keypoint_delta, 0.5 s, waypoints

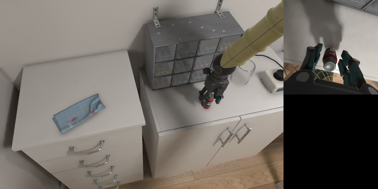R 303 832 568, -1 100 0, 99 1 16, 59. Camera 892, -1 81 58, 100 1 0

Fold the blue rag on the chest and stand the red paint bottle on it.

R501512499534500506465499495
